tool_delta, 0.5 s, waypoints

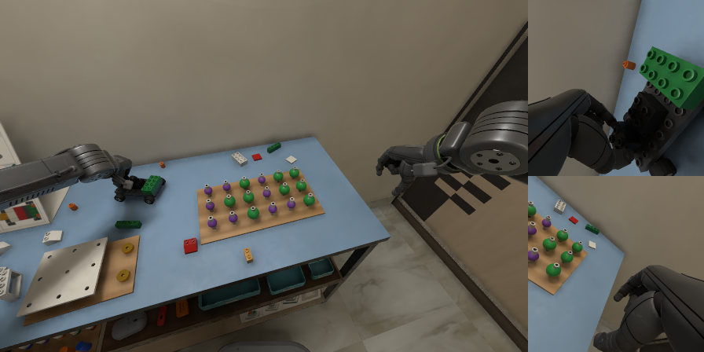R 270 324 299, 1 100 0, -17 1 98, 30, tips 13 10 105, 12 69 105, 5 36 63, -8 34 55, -18 33 50. L -448 465 436, -46 89 4, -9 0 -100, 15, tips 13 -20 104, 13 -58 105, 5 -38 53, -8 -35 47, -18 -35 43. Base. Head 0 46. Camera 522, 0 72 70, 100 0 0

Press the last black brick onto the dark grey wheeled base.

R500500500500500500501t500500500i500500500m500500500r500500499l500500500 L503500507500500500485t501481495i503519494m500500500r499499499l500500500 B500500500
